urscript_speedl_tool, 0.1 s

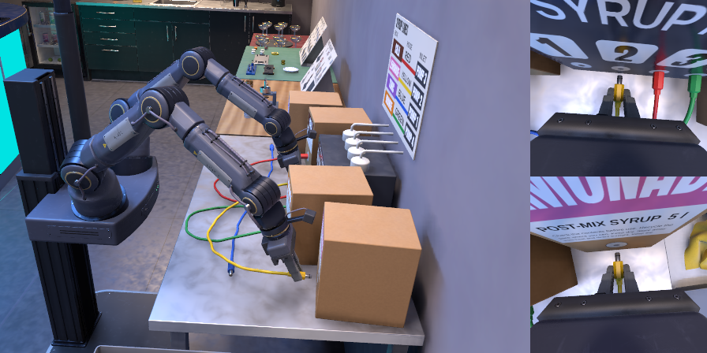R 103 717 889, 42 91 -4, -12 1 -99, 17. L 149 717 1354, 42 91 -2, -4 0 -100, 17. Base. Camera 779, 2 46 89, 100 -4 0

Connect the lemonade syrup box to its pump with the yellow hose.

speedl(in_tool([0.040, -0.005, 0.015, 0.00, 0.00, 0.00]), a=5) # right
rq_move(255) # right
speedl(in_tool([0.040, 0.002, 0.009, -0.02, 0.07, -0.01]), a=5) # left
rq_move(255) # left
set_base([0.000, 0.000, 0.00])
